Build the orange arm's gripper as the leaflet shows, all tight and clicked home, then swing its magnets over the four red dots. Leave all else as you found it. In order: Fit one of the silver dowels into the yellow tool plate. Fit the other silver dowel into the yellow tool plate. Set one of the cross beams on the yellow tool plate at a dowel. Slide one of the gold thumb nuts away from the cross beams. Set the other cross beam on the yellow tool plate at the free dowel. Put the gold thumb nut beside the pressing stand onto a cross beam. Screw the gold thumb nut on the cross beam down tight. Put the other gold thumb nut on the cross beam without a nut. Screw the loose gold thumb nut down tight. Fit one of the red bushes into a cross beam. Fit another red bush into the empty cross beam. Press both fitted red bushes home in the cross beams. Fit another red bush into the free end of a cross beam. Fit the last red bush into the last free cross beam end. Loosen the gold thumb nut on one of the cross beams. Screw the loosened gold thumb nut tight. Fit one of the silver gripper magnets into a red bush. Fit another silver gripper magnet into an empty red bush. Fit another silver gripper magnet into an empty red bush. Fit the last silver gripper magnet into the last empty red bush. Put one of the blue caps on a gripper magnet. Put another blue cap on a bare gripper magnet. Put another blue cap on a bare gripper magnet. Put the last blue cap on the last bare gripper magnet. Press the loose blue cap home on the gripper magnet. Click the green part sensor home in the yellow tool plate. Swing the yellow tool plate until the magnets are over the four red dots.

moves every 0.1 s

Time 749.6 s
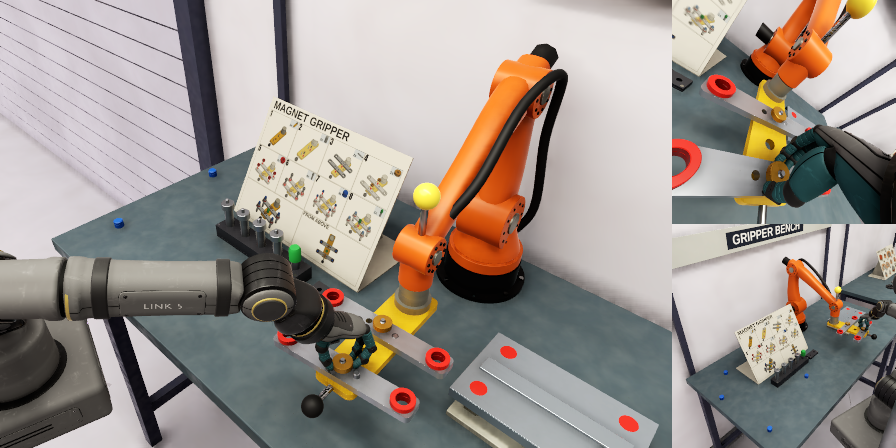C536 R508653379499600499593501537023t513520604i518555605m504555605e408598355

R500501501500478500500t499505500i500496500m500495500
R500501501500474500500i500495500m500495500
R500502500500473500500t499506500i500495500m500494500
R501502500500473500500t498501500i500494500m500494500
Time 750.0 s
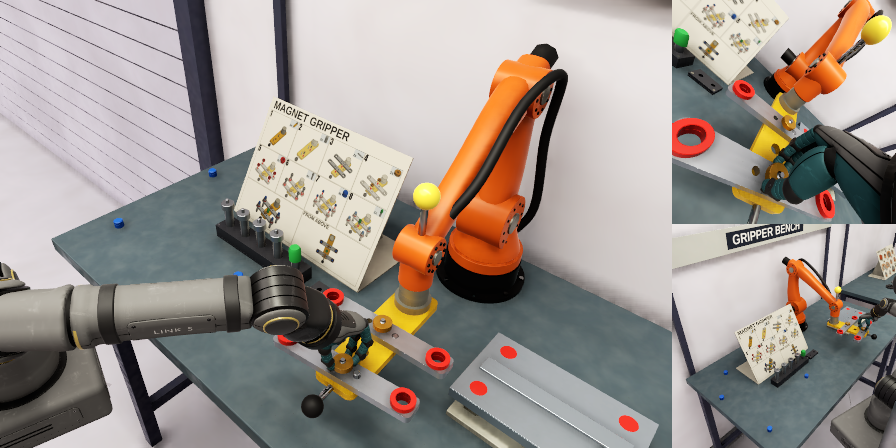C536 R508652379500600499579501561018t516521605i518552606m503552606e412605351

R501503500500473500500i500493499m500493499
R500503500500476501500t496501499i500492499m501493499
R499503501500481501500i499491499m501492499
R499503500500489501500t499509498i499494498m501498499
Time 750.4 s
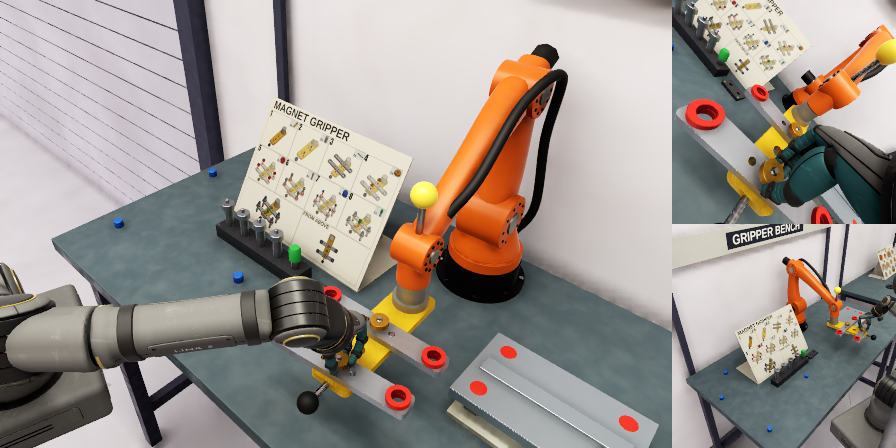C536 R508652379500600499563501578018t514518605i519550607m503546606e417612351

Rt500518496i499489495m500497497
R500504499500498500500t502526493i498483493m500494496
R500503499t504525492i498481492
Rt505521493i498482493
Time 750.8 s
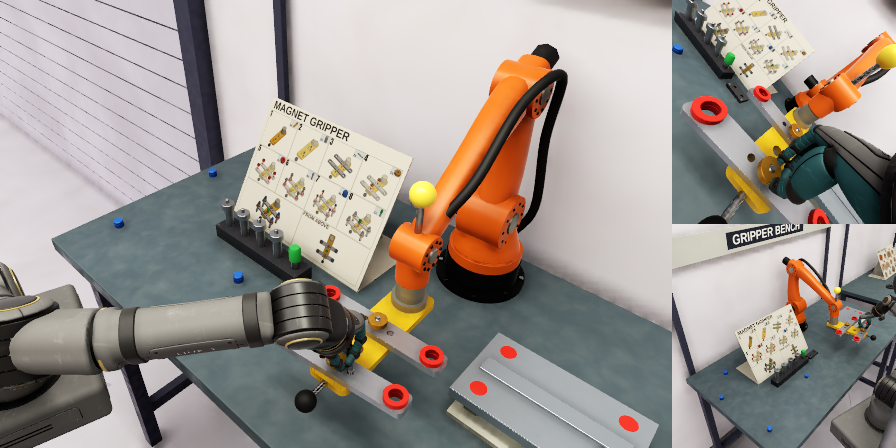C536 R508652379500600499559500581005t509528603i516551606m503540603e418613352

Rm501497499
Ri502484494
Rt502506498
Rt501487506i501508503m500503503
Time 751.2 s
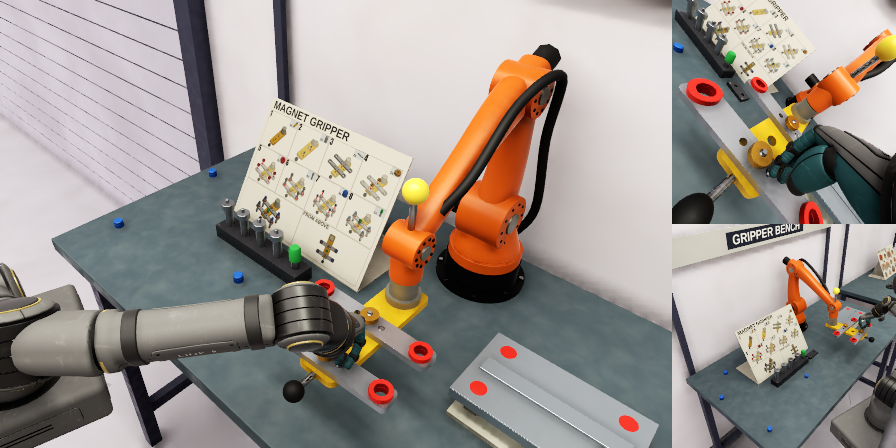C536 R508653379500600499559501581000t513545598i518534601m503539602e418613351

Rt500490507
Rt500491506
Rt502487505i500512504m500508501
R501498501t502480505i501516504m500508500
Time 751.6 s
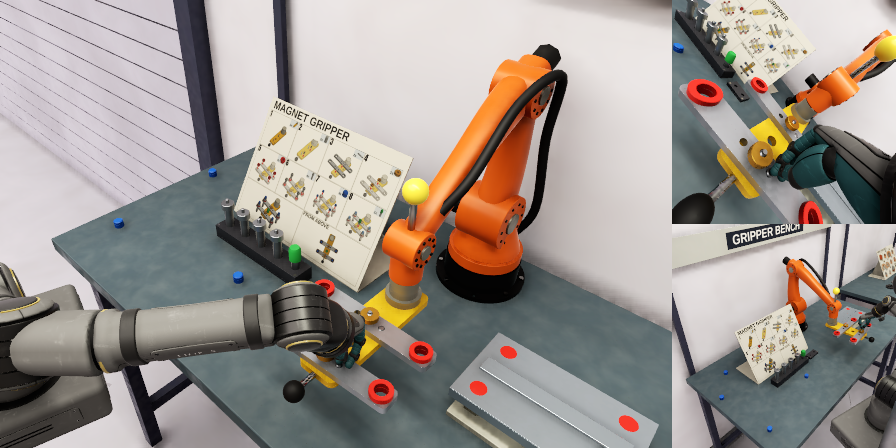C536 R508653379500600499559501581000t511546600i517538602m504543604e418613351

R501495500t502477504i501518503m500513500
R500491500i501517504m500512502
R500488500i500508501m500508501
R499486501
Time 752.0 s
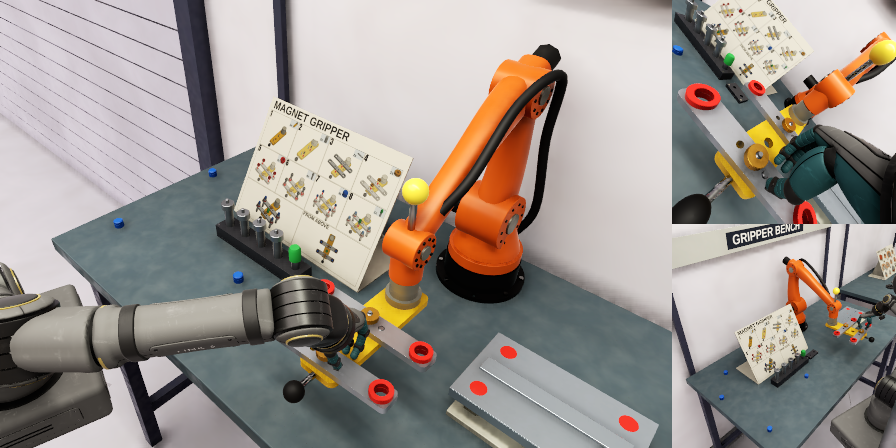C536 R508651379500600499559501581018t513524604i518555605m504554605e418613352

R500484501
R500486501
R500488501
R500491501
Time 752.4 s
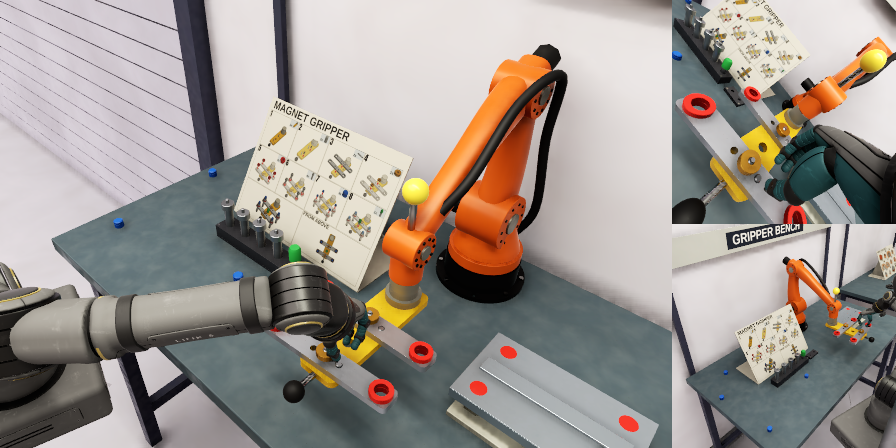C536 R508646379500600499559501581020t513523604i518556605m504555605e418611353

R500493501
hold
hold
hold
R500500500500503500500t500498500i500502500m500503500
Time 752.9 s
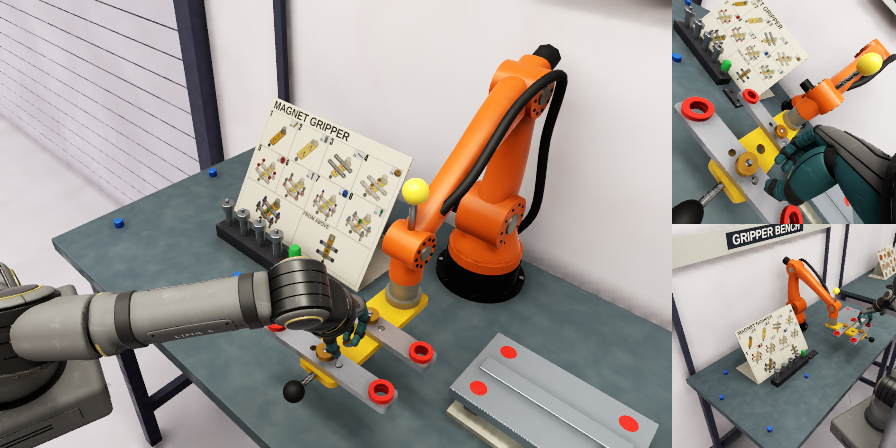C536 R508644379500600499559501581020t513523604i518556605m504555605e419611354

R499500500500507500500t500492500i500508500m500508500
R498501501500512500500t500488500i500512500m500512500
R498501501500516500500
R498501502500520500500
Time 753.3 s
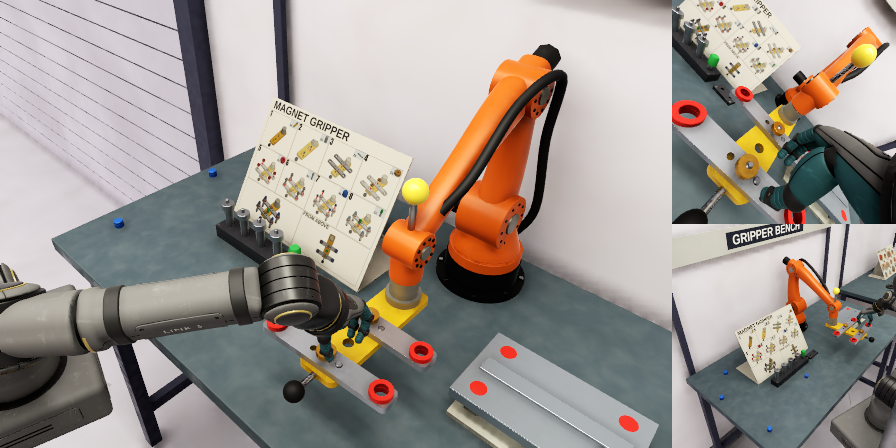C536 R507645379500600499569501572042t513512604i518567605m503567606e415608352

R498501502500523500500
R498500502500524500500
R498500503500524500500
R498500503500524500500
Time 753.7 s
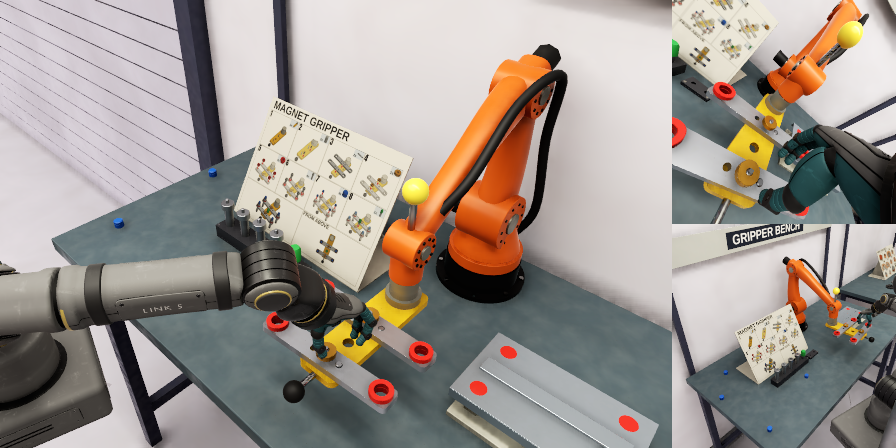C536 R506645380499600499584501554044t513511604i518568605m503568605e409601353

R498501502500524500500
R498501502500524500500
R498501502500524500500
R498500503500525500500
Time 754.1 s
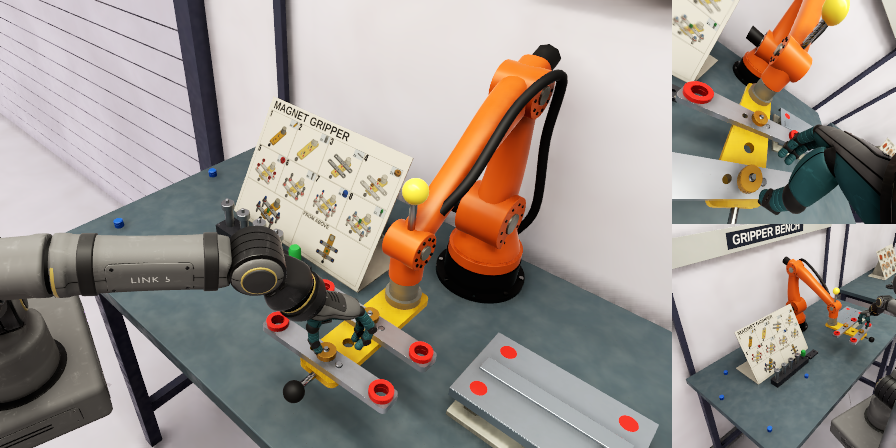C536 R506645381499600500597501525044t513511604i518568605m503568605e405594358

R498500503500525500500
R498500503500525500500
R498501502500524500500
R498501502500524500500
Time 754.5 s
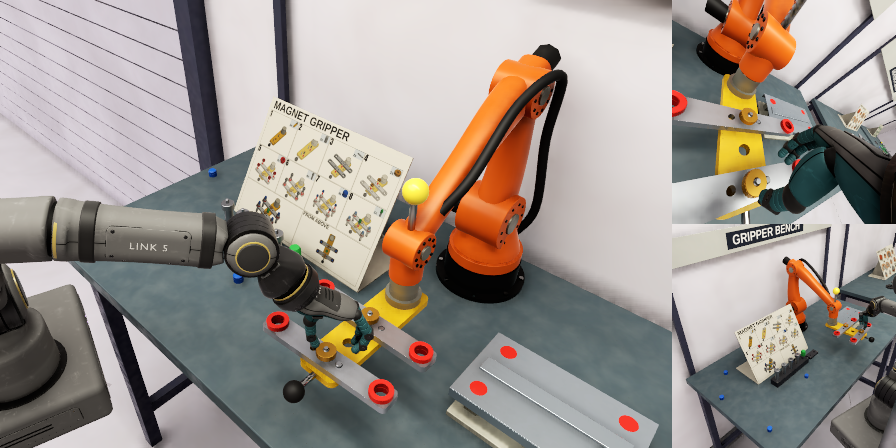C536 R505646382499600500600501496044t513511604i518568605m503568605e403587366

R498501503500524500500
R497501503499524500500
R497501503499525500500e502496515
R498501502499525500500
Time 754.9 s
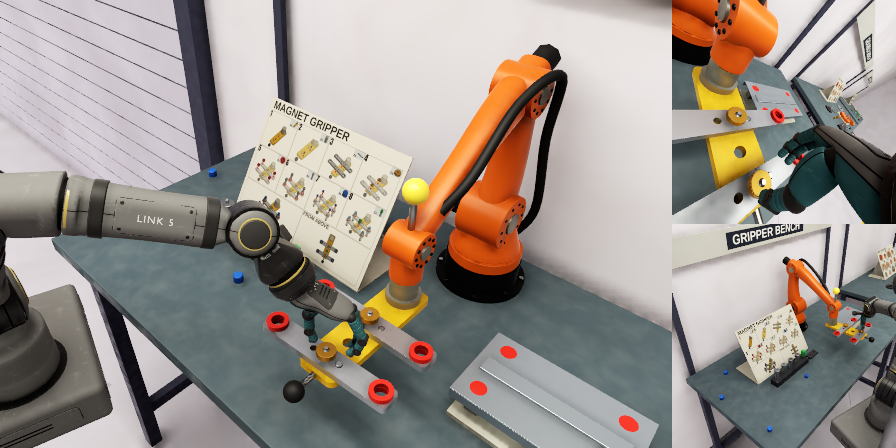C536 R504646383499600500596501472044t513511604i518568605m503568605e403584374

R499501502500525500500e507503504
R499500502500524500500
R499500502500524500500e511506501
R498500503500524500500
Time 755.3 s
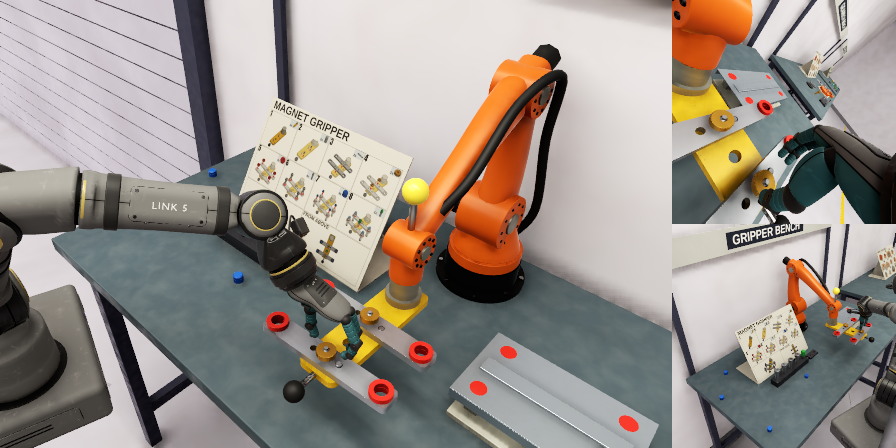C536 R504646383499600501584501446044t513511604i518568605m503568605e405585375

R498501502500524500500e513507502
R498501502500522500500
R498501501499518500500
R498500501499513500500e509506499
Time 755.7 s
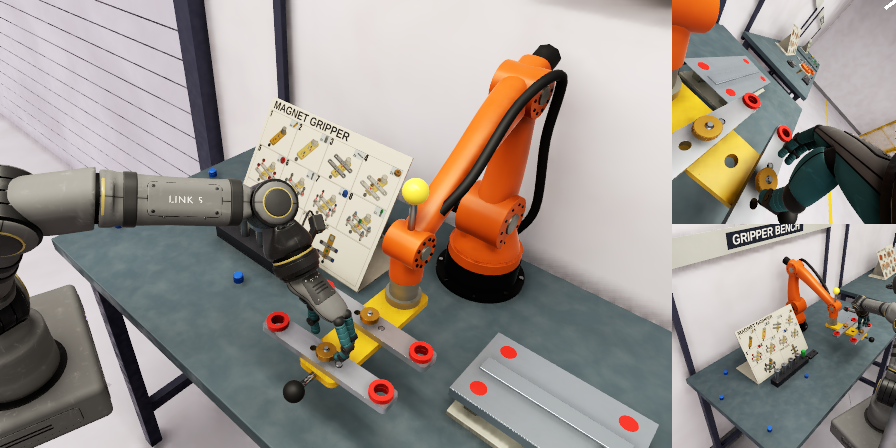C536 R503647384499600501566501425044t513511604i518568605m503568605e409587377

R499500501499509500500
R500500501500505500500
hold
hold
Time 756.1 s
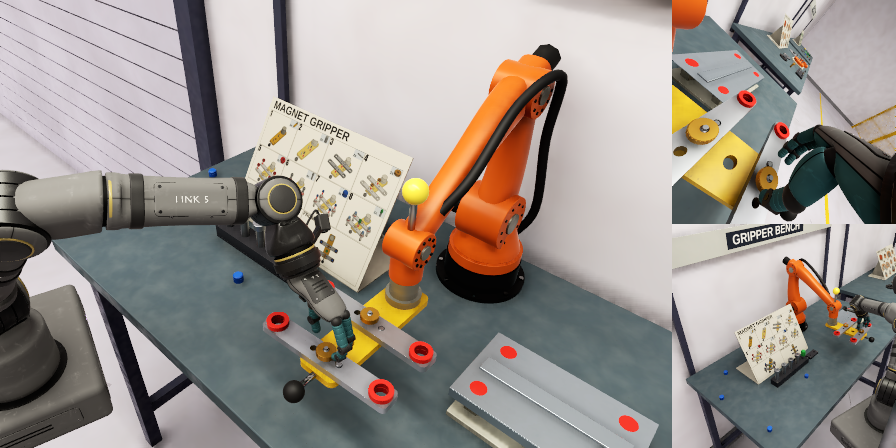C536 R503647384499600501562501421044t513511604i518568605m503568605e411588376

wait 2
R500501500500498500500
R500503500500496500500
R500506500500493500500
R500507500500491500500
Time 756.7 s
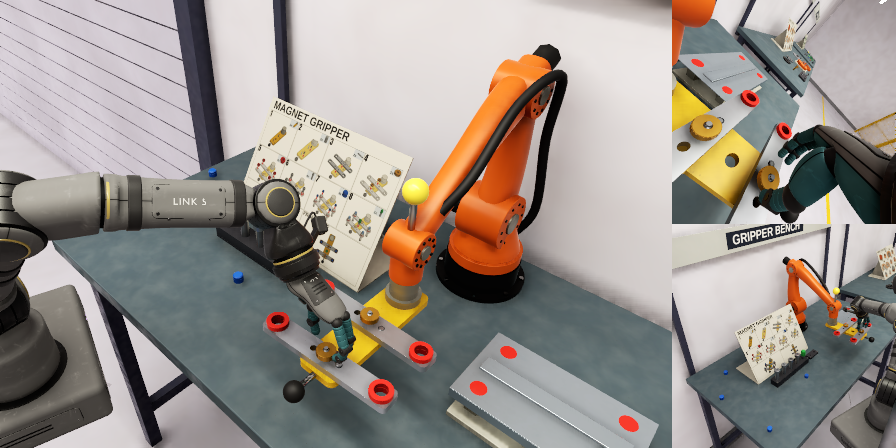C536 R503648384499600501566501425044t513511604i518568605m503568605e411588375

R500508500500491500500
R500508500500492500500
R500508500
R500507500
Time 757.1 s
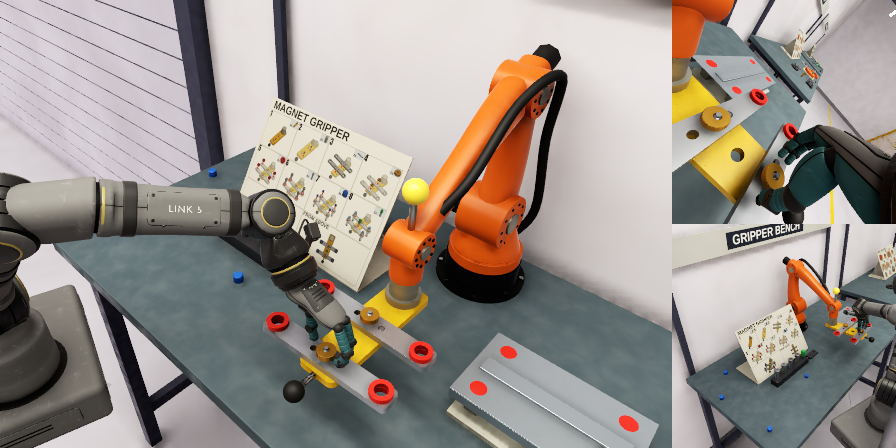C536 R503651384499600500572501430044t513511604i518568605m503568605e409588374

R499505500
R499504500
hold
hold
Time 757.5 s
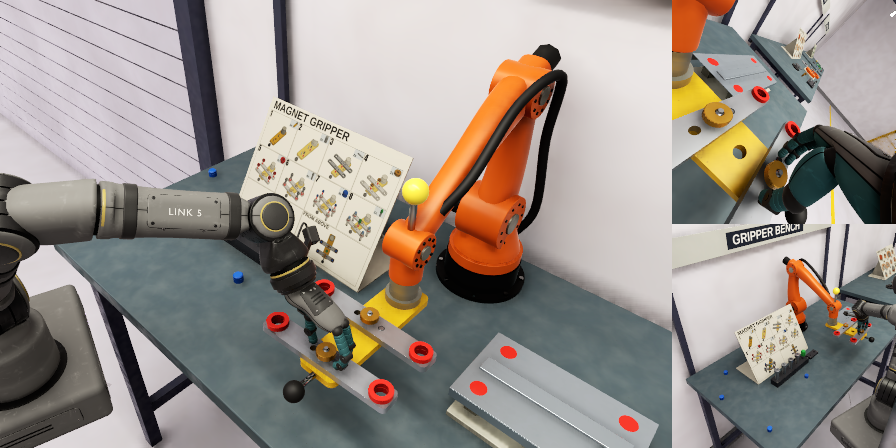C536 R502652384499600500572501430044t513511604i518568605m503568605e409588374

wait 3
Rt500506500i500495500m500495500
hold
R501500501i500495500m500495500
Rt500504500i500495500m500495500
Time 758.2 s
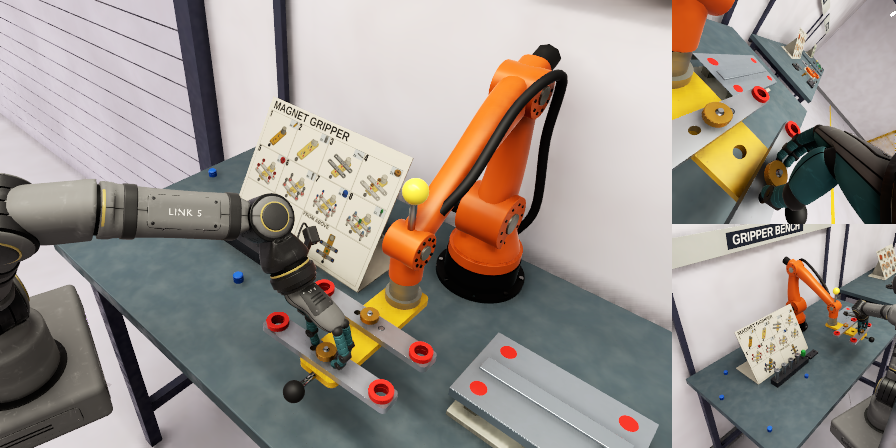C536 R502652384499600500572501430035t513516604i518563605m504563605e409588374

Rt500503500i500495500m500495500
R500500500t500503500i500495500m500495500
Rt500503500i500495500m500494500
Rt500504500i500495500m500494500
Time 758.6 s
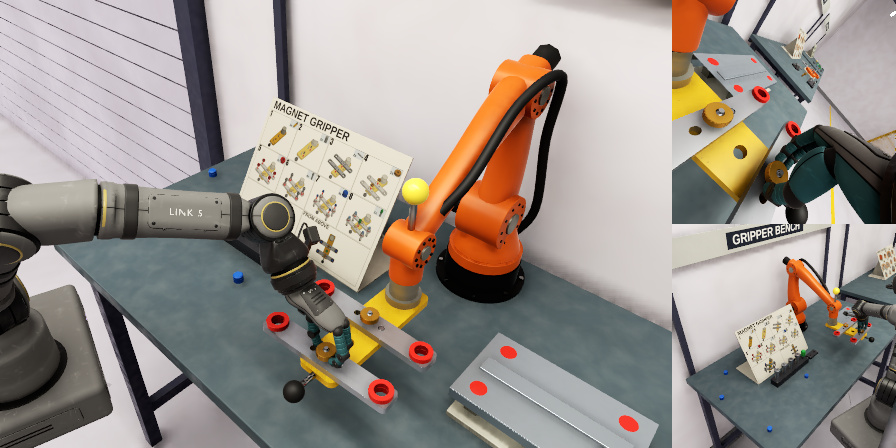C536 R503652384499600500572501430026t513519604i518558605m504558606e410588374

Ri500495500m500499500
Rt500504499i499497499m500498499
Rt501514496i499491497m500495497
Rt502522493i499485495m500491497
Rt501517495i500488496m500493497
Rt501517495i499487496m501492498
R500501501m501493498
R500502501
R500502501500497500500
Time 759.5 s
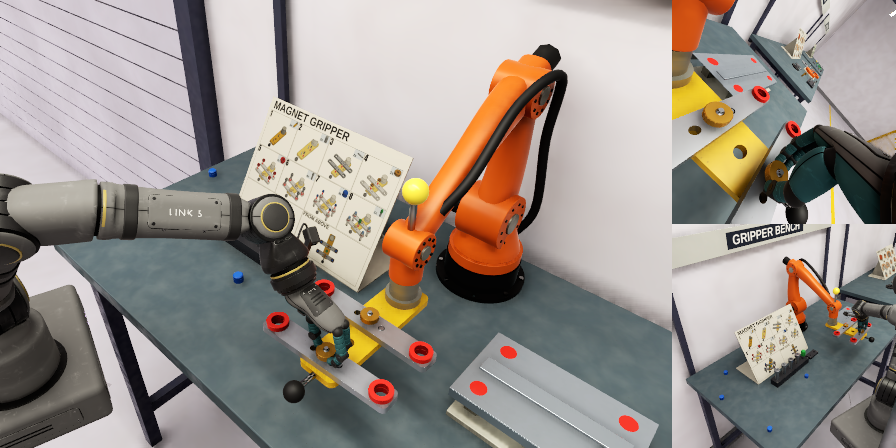C536 R503652384499600500572501430022t513521604i517556605m503556605e410588374

R500502501500493500500t502519495i500486496
R500501501500487500500t502521493i500485495m500492497
R500501501500480500500t502524492i500483494m500491496
R500502501500476501500t501525491i499482493
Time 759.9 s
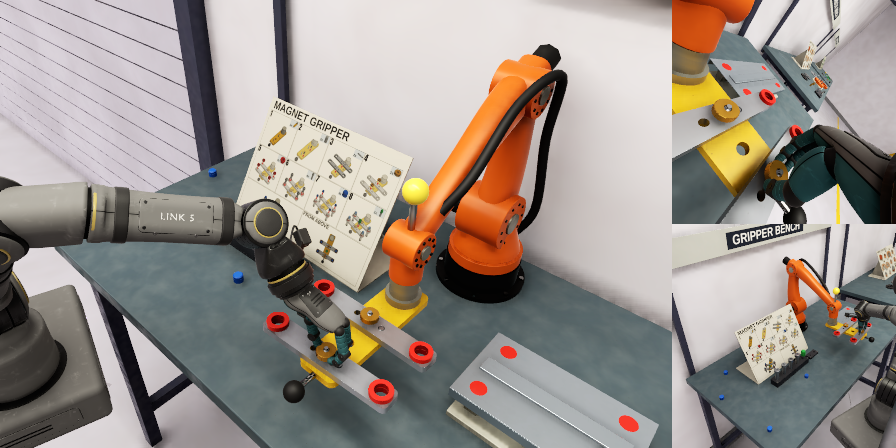C536 R502652384499600500579501439021t514522604i518556605m503555605e408587372

R500502501500473501500
R500502501500472500500
R500503500500472500500
R499502499501475500500t498523492i499484495m501490497
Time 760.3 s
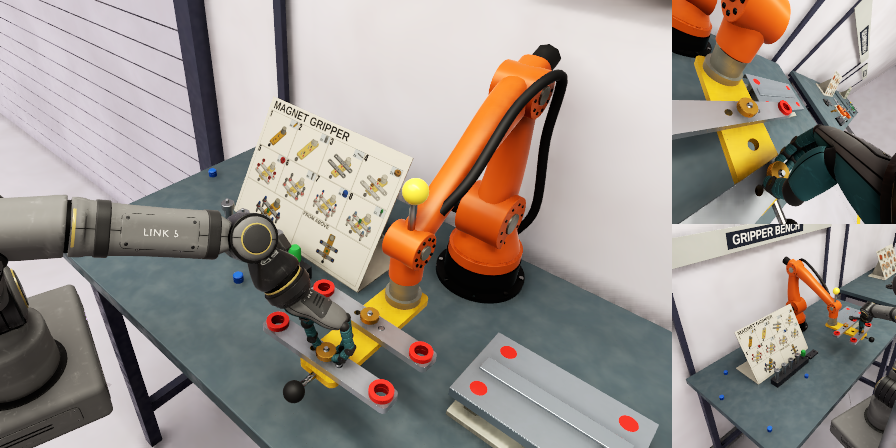C536 R502653384499600500595501470019t517524604i517554605m502555605e404588367

R500503499500479500500
R500503499500485500500t495522492i500484494
hold
Rt492521492i500483494m502491496
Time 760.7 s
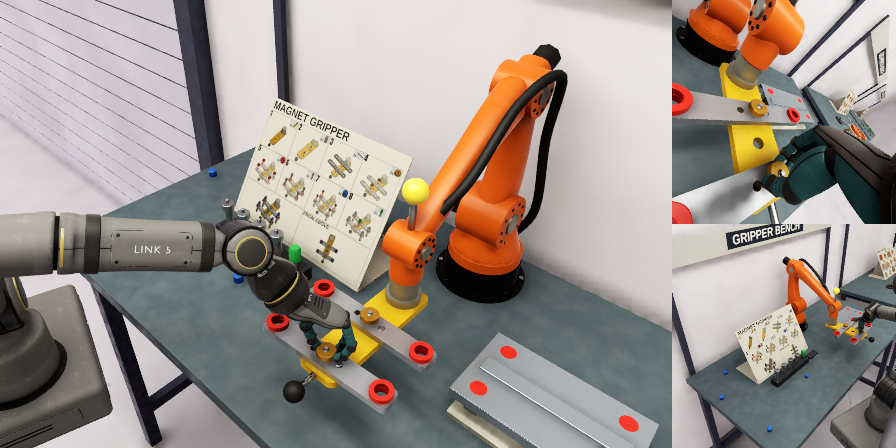C536 R502653384499600500599501485017t519524604i518554605m502555605e403590362

hold
hold
R500503499500495501500
R500503498500492501500t493522491i499485494m501490496
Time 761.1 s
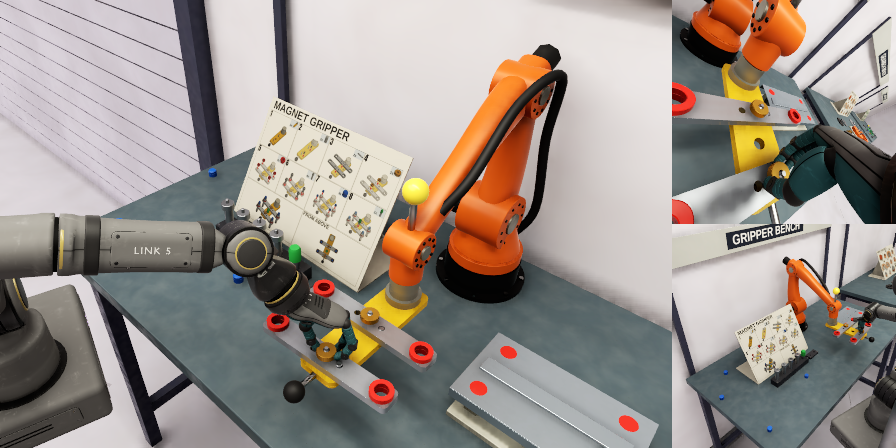C536 R502653385499600500599501488014t514526603i518551604m503554605e403590362

R500503498500489501500
R499502497500489500500t496521492i499486495m500488496
R500501497500492500500
R500501496500495500500
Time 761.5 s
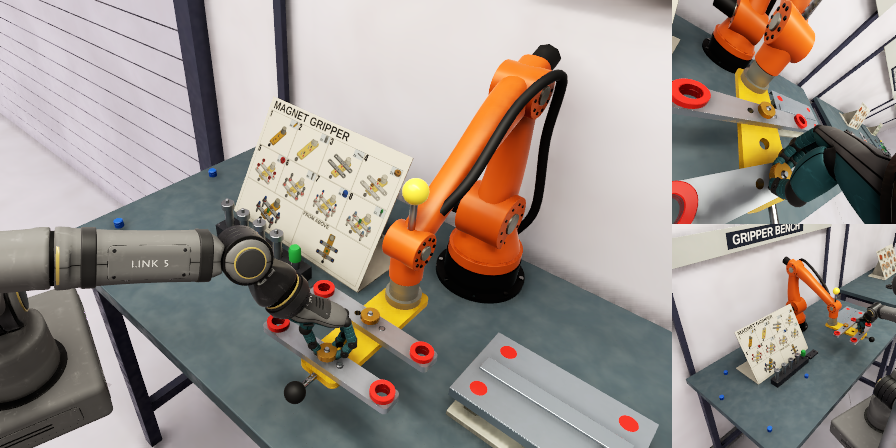C536 R502653385499600500600501499012t510526603i518549604m503553605e403592358

R500501496t505522492i499487495m501490496
hold
hold
R500501497500496500500
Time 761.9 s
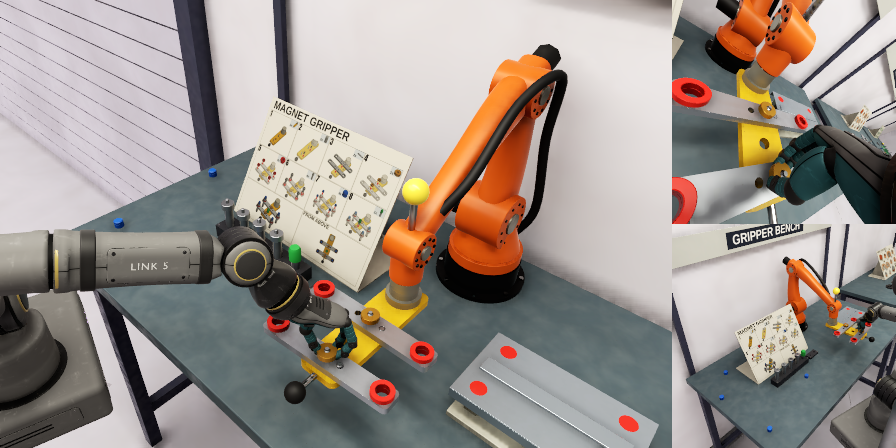C536 R502653385499600500600501501012t513527603i518549604m503553605e403593357

R500502497500493500500
R500502497500490500500
R501501497500489501500t501521491
hold
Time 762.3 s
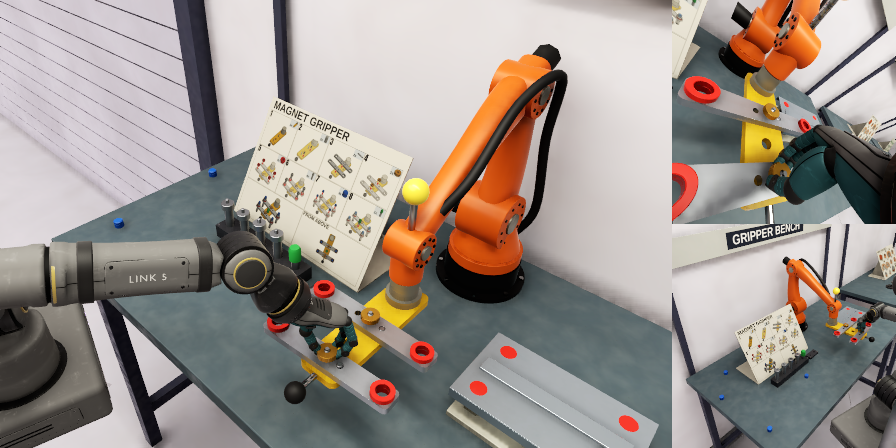C536 R502653384499600500599501510012t514527603i517550604m503553605e403595354

hold
Rt498522491m500491497
hold
R500501497
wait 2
R500500497t498511496i500493497m501496498
R500499497t501500500i500499500m500499500
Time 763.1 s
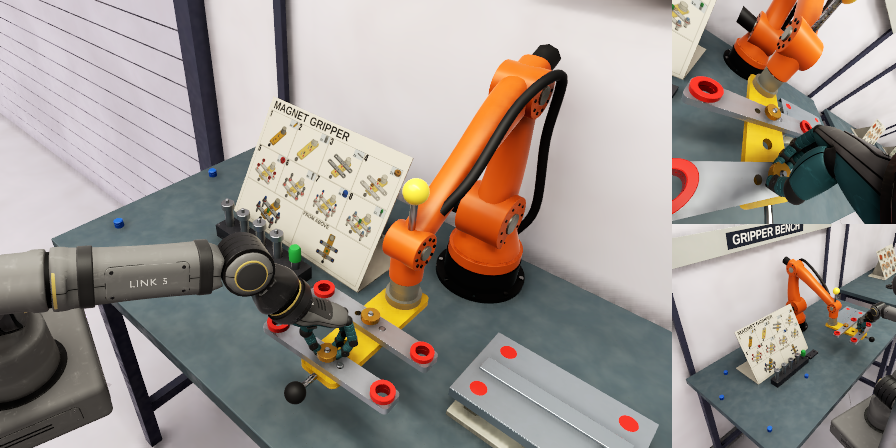C536 R502653384499600500599501514013t514526603i518550605m503553605e403596353

R501498497t500499500i500501500m500501500
R501498498t500498500i500501500m500501500
Rt499498500i500502500m500502500
Rt499498500i500502500m500503500
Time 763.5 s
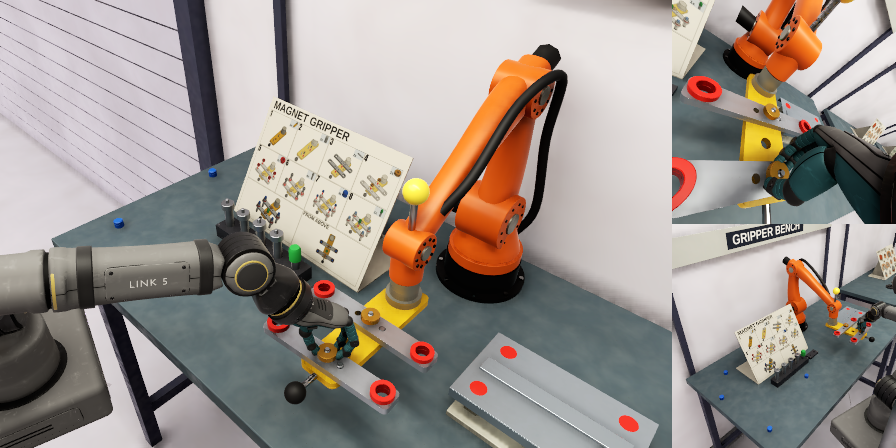C536 R502652384498600500599502514018t515524604i518553605m503554606e403596353

Rt498492500i499509500m500509500
Rt498484500i499517499m500513499
Rt498480500i500520500m501517500
Rt499486500m501513500
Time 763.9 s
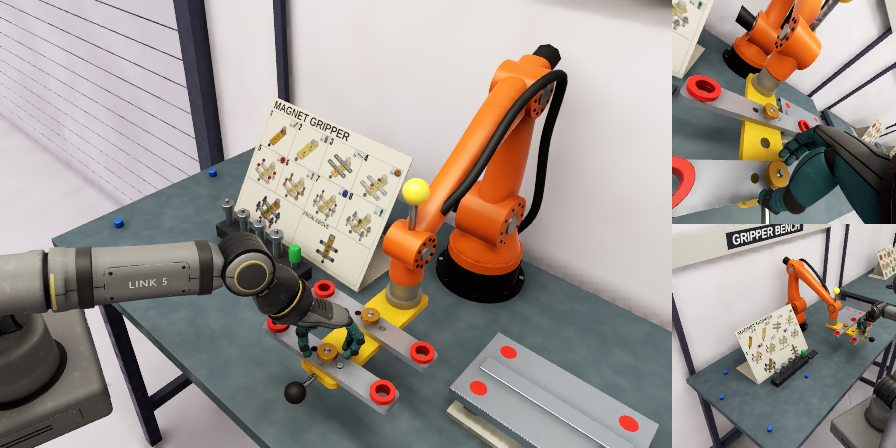C536 R502652384498600500599502514044t513511604i517568605m503567605e403596353

R500499500t500493500i501507500
R500496500
R500494500
R501491500
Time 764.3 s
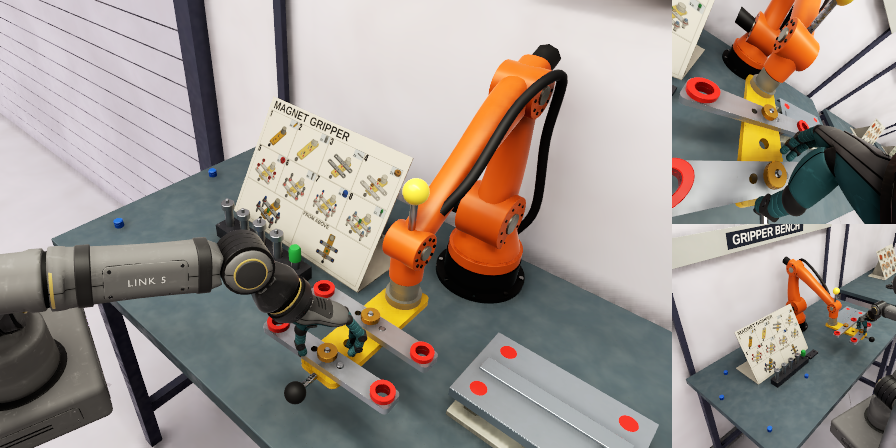C536 R502651384499600500599501514058t513504604i518575605m504574605e403596353

R501490500
R501490501
R500491501
R500493501
